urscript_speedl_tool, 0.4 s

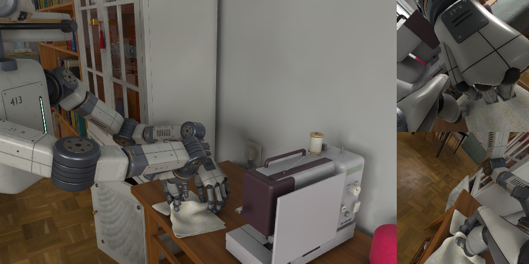R -67 476 788, 8 99 7, -52 -2 85, 0, tips 15 31 123, 21 46 124, 4 46 125, -13 47 122, -28 49 109. L 26 497 821, 0 100 -1, -51 1 86, 24, tips 16 -31 123, 20 -67 125, 4 -74 125, -12 -69 122, -28 -71 109. Camera 512, 0 32 95, 100 0 0

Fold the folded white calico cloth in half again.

speedl(in_tool([0.000, 0.000, 0.000, 0.00, 0.00, 0.00]), a=5) # right
rq_move(255) # right
set_thumb([0.000, 0.000, 0.000]) # right
set_index([0.000, 0.000, 0.000]) # right
set_middle([0.000, 0.000, 0.000]) # right
set_ring([0.000, 0.000, 0.000]) # right
set_little([0.000, 0.000, 0.000]) # right
speedl(in_tool([0.001, -0.011, 0.002, 0.00, 0.00, 0.00]), a=5) # left
rq_move(180) # left
set_thumb([0.001, 0.007, 0.001]) # left
set_index([0.000, 0.000, 0.000]) # left
set_middle([0.000, 0.003, 0.000]) # left
set_ring([0.000, 0.007, 0.000]) # left
set_little([0.000, 0.002, 0.000]) # left
